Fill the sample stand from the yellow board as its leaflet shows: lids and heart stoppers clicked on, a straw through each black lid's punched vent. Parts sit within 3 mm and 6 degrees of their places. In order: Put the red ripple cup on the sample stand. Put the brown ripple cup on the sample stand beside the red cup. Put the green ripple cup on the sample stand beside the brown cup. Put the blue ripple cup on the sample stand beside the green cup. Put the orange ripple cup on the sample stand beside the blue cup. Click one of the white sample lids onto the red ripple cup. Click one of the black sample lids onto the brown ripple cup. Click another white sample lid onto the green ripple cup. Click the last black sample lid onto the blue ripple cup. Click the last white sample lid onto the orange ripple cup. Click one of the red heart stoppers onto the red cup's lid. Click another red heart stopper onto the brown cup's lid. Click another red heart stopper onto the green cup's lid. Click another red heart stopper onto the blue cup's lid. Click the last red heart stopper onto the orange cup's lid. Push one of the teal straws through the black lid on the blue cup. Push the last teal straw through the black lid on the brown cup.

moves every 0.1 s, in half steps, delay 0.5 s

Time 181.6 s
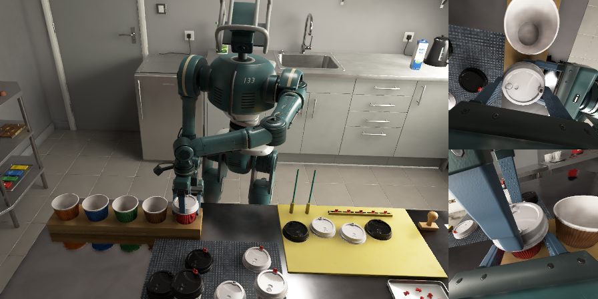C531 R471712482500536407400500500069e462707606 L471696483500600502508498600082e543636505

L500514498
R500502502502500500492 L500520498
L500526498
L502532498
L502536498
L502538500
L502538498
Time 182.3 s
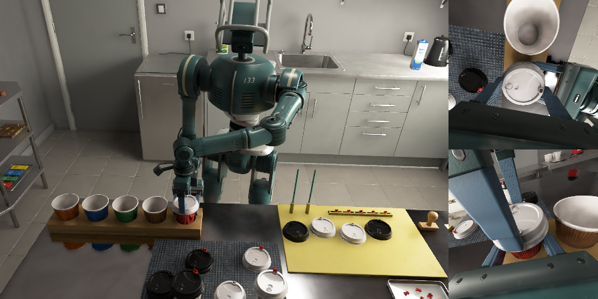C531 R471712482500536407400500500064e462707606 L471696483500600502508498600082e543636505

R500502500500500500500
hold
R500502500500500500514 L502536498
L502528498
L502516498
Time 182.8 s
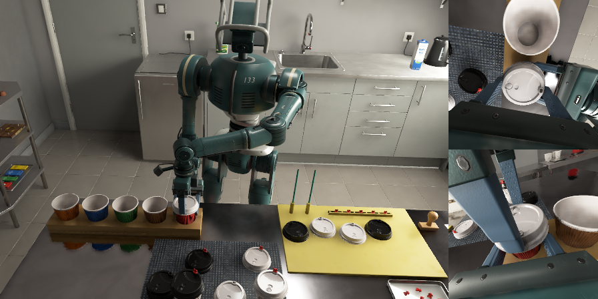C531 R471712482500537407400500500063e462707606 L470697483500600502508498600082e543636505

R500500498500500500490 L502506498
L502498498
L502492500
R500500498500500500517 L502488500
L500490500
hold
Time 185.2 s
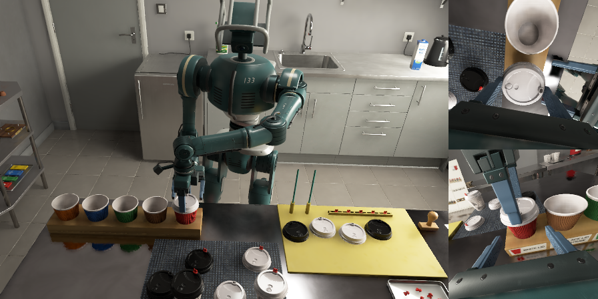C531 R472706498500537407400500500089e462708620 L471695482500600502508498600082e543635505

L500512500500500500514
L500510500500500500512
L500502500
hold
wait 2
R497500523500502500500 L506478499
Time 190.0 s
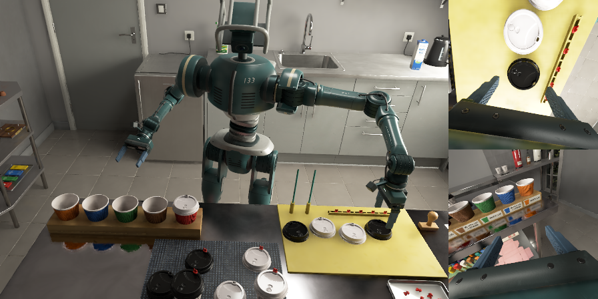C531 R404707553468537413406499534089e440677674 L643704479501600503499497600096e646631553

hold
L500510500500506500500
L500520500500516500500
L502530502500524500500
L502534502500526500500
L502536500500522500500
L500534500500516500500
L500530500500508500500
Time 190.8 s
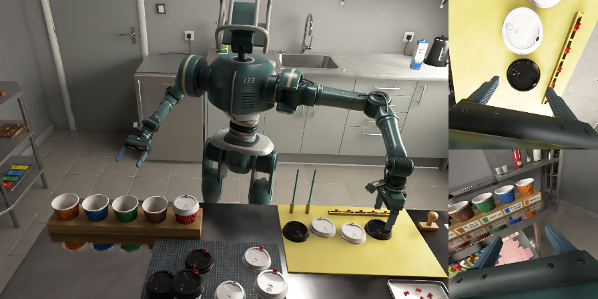C531 R404707553468537413406499534089e440677674 L643706479501600502503498600096e646631553

L500524500
L500514500
hold
hold
L500500500500500500477
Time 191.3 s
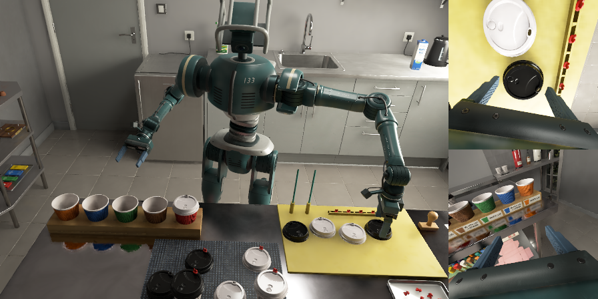C531 R404707553468537413406499534089e440677674 L643715479501600502522497598096e645631550

hold
hold
hold
hold
hold
L500476500
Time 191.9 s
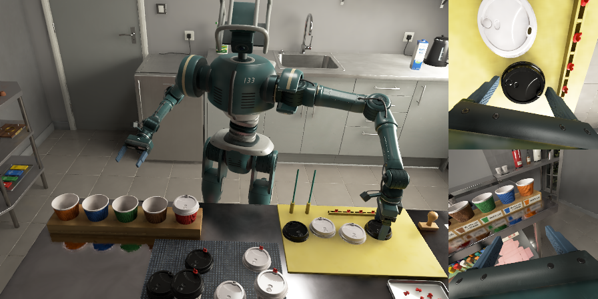C531 R404707553468537413406499534089e440677674 L643718479501600502522498597091e645632549

L498452500
L490428501
L482412500
L464410500500498500500e506500519
L446418501500496500500e503504510
L428436503502496500500e500502498
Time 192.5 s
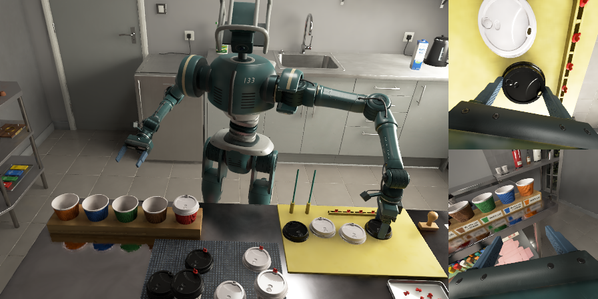C531 R404707553468537413406499534089e440677674 L643716479501600502522498597082e645632550

L414454503502496502500e496498486
L402472502500494502500e493498477
L397488501500494500500
L395496501500494500500
L395500501502494502500
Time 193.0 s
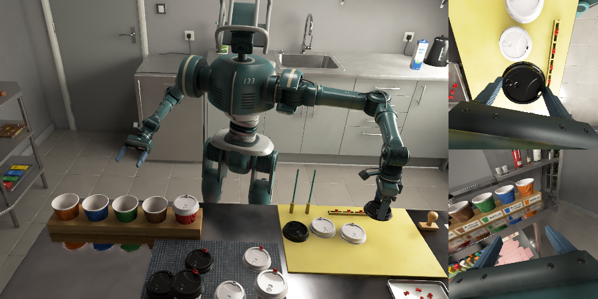C531 R404707553468537413406499534089e439677674 L635694480501600501521498598082e647631555

L395500501500496502500
L395500501500496500500
Re500498500 L395500501500494500500e467494442
L395500501500494502500e462490440
L397498501500494502500
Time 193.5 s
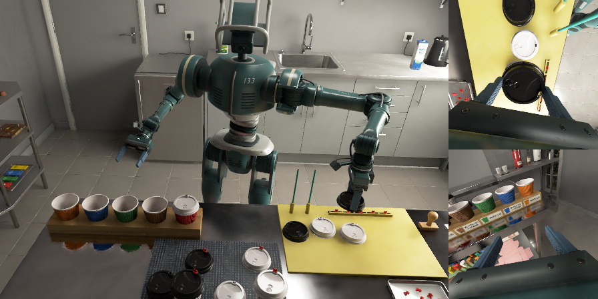C531 R404707553468537413406499534089e440677674 L609686480501600502515498599082e645631548

L400500502500494500500
L411500501500496500500
L426500501500496502500
L450500502
L472500501
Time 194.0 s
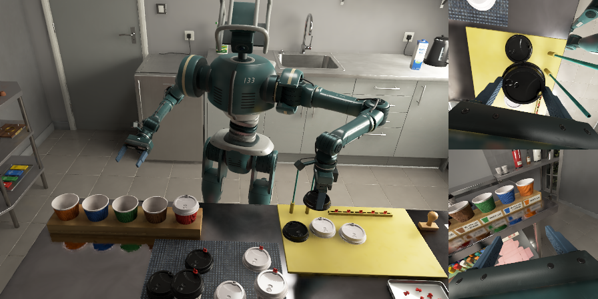C531 R404707553468537413406500534089e440676674 L580686480501600502510498599082e636630533

L488500501
L496500500
hold
hold
hold
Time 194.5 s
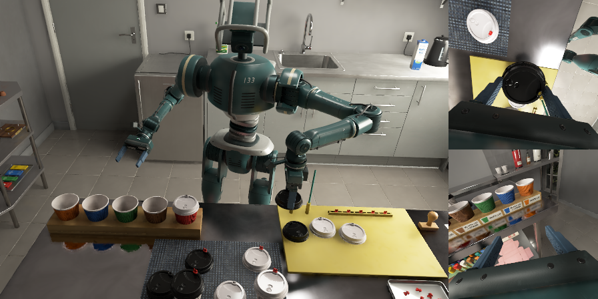C531 R403707553468537413406500534089e440676674 L558686480501600503506497600082e624630519

B501496500
B504488500
R498502500 B507480500
B509474501
B510471501
B510470501
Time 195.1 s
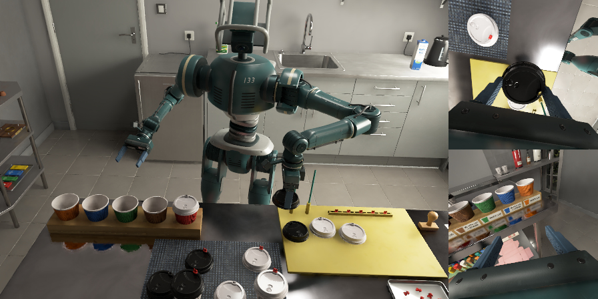C531 R404707553468537413406499534089e440676674 L557686481500600503506497600082e623630518

B509471501
B508475501
B506482500
B504490500
hold
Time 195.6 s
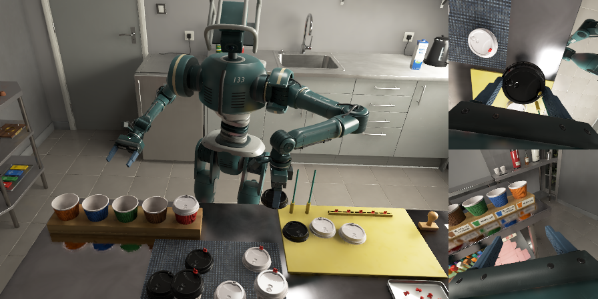C531 R392707553468537413406499534089e428676674 L545686481500600503506497600082e612630519

hold
hold
hold
hold
R518500486500498500500 L478496501500498500500
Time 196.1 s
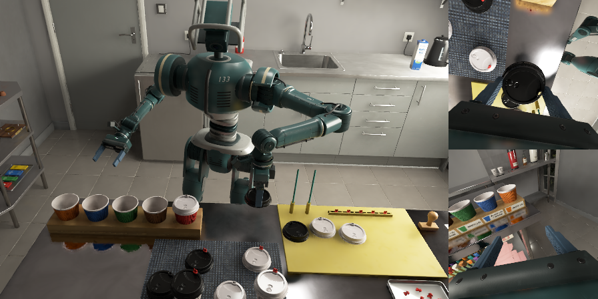C531 R379708554469537413406500534089e415676675 L533686482500600503506497600082e600630520

R541498469502494500500 L452494502
R561498452502490500500 L424490501500496500500
R576498441502488500500 L403488501500494500500
R581498438502488498500 L398486502500494500500
R585498438500486498500 L398486502500494500500
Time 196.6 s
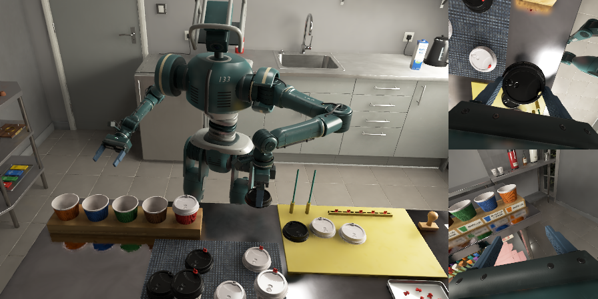C531 R380707553468537413406499534089e415676675 L533686482500600503506497600082e600630520

R585496436500486500500 L398488502498494500500e411486464
R583496436500486500500 L396488502498494500500e406490469
R585496438500486498500 L396488502500494500500e407494477
R587498437500486500500 L398490502500494502500
R585500436500486500500 L397488500498494502500
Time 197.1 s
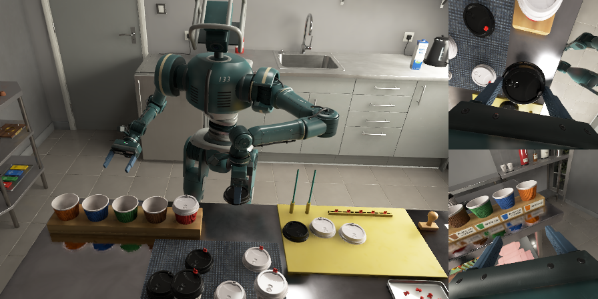C531 R397707540476538411403500526089e418688665 L512684482500600503501497600082e584629509

R585496436500486500500 L395484500498494500500
R585498438500486498500 L396486502500494500500
R581498438498486498500 L398486504
R566500442498490500500 L406488503498496502500
R546502446498492500500 L418496502498494500500
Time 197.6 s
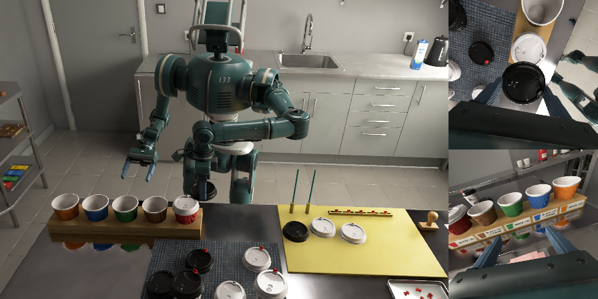C531 R421706523488538408401500513089e424701646 L484681482501600503495497600082e557627501

R523504459 L442516501
R507504473 L466536500
R500502486 L486538498
L498528498
L502514500
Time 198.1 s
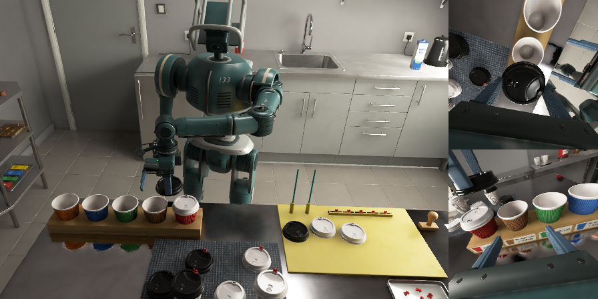C531 R443706505498537407400500502089e433707627 L456677483500600503490497600082e529626503

hold
L500500500
hold
hold
hold
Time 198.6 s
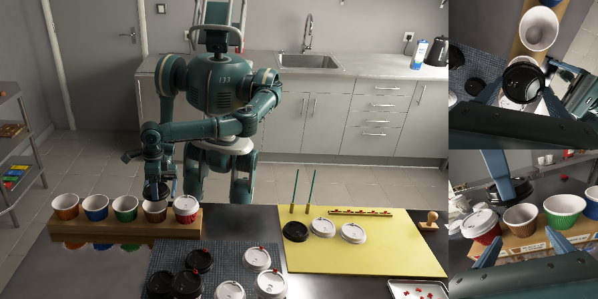C531 R446706499500537407400500500089e434708620 L447684483501600502489498599082e519629506

hold
R501510488 L496510498500498500500
R499518472 L492522497
R499522456 L492532497500496500500
R500522448 L492534497
R500516450 L494530497
R499508458 L496526498
R499504472 L498518500
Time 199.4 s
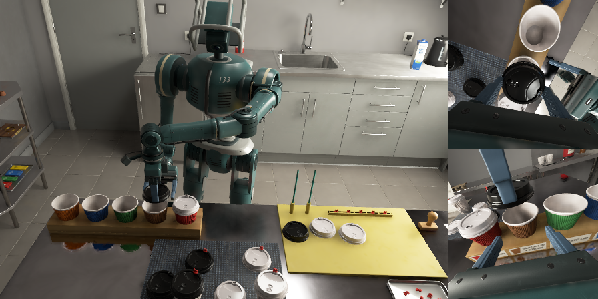C531 R446708497500537407400500500089e434708620 L447685483500600502488498599082e519630506

R500502482 L500510500
hold
hold
L500500500
R500500500
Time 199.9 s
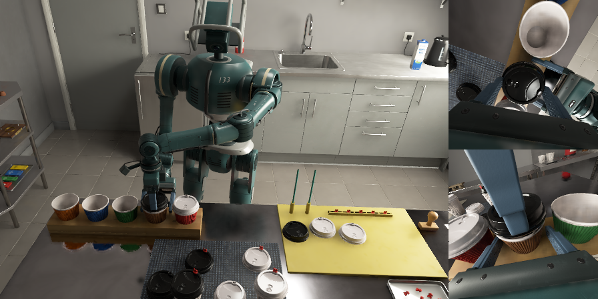C531 R445712484500537407400500500089e435708609 L445694482501600502486498599082e516634507

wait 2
L500506500
R500500500500500500491 L500510500
L500510500
L500506500
hold
R500500500
